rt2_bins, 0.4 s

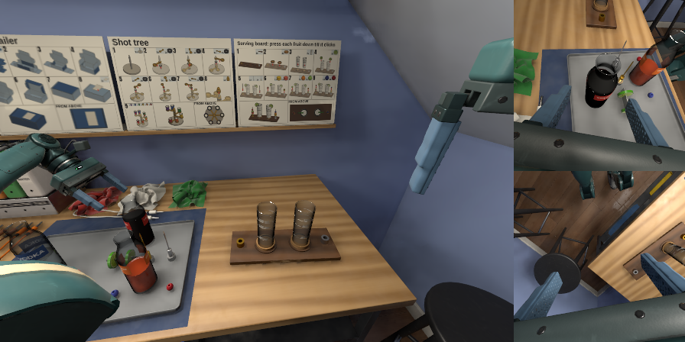R 338 -101 406, 0 0 -100, 0 100 0, 110. L 332 619 177, 22 -69 -69, -96 -28 -2, 76. Base. Head 26 29. Camera 111 40 509, 79 38 -48, 43 -90 0

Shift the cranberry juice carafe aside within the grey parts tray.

0 128 128 128 128 128 128 0 128 128 87 122 130 133 78 128 128 128 128 128
